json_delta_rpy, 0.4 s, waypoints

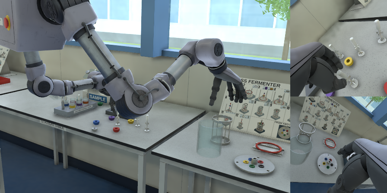R 551 -419 1104, 0 0 -100, 100 -9 0, 96, tips 15 -12 123, 26 105 124, 5 106 125, -16 106 122, -40 102 103. L 521 251 885, 8 0 -100, -100 0 -8, 23, tips 15 -28 124, 22 -67 125, 5 -66 125, -11 -40 66, -27 -38 59. Base. Camera -370 -1117 1425, 60 76 -27, 79 -61 3

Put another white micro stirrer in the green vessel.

{"right": {"thumb": {"thumb_x": 0.0, "thumb_y": 0.1, "thumb_z": 0.0}, "index": {"index_x": 0.0, "index_y": -0.1, "index_z": 0.0}, "middle": {"middle_x": 0.0, "middle_y": -0.1, "middle_z": 0.0}, "ring": {"ring_x": 0.0, "ring_y": -0.1, "ring_z": 0.0}, "little": {"little_x": 0.0, "little_y": -0.1, "little_z": 0.0}}, "left": {"position": {"x": 0.0, "y": 0.0, "z": 0.1}, "grip": 0.10, "thumb": {"thumb_x": 0.0, "thumb_y": -7.5, "thumb_z": 0.0}, "index": {"index_x": -0.3, "index_y": 6.9, "index_z": 0.0}, "middle": {"middle_x": 0.0, "middle_y": 7.0, "middle_z": 0.0}, "ring": {"ring_x": -0.1, "ring_y": -0.2, "ring_z": -0.4}, "little": {"little_x": -0.3, "little_y": 0.1, "little_z": 0.1}}, "base": {"forward": 0.2, "left": 0.3, "turn_left": 0.0}}
